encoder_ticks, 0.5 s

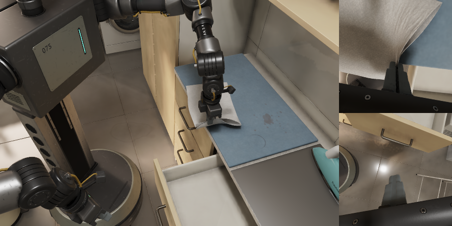R joints 101 63 -115 131 -52 -19 -104, 460 -311 942, 36 24 -90, 91 -30 29, 0. L joints 100 18 -123 85 -63 9 17, 584 201 899, 4 5 -100, 63 -77 -1, 2. Torso joints 754. Camera 764 -510 1715, -31 61 -73, 89 45 0
3199,2765,735,3535,1451,1832,865,0,3185,2251,652,3017,1334,2148,2237,2,754

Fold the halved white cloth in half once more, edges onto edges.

3199,2766,735,3534,1452,1832,864,1,3132,2193,688,2775,1407,2219,2198,0,754
